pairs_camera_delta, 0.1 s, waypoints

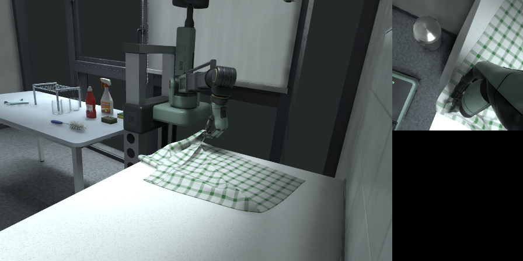R 46 3 1037, -57 50 65, 48 85 -23, 0, tips 15 44 121, 21 57 124, 4 56 124, -13 53 122. Camera 1292, 7 -95 -30

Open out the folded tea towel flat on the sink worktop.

position x=-28 y=-14 z=+39 rotation rx=+1.8 ry=-0.3 rz=+1.4 thumb thumb_x=+1 thumb_y=+8 thumb_z=-3 index index_x=-1 index_y=-8 index_z=-3 middle middle_x=+0 middle_y=-2 middle_z=-1
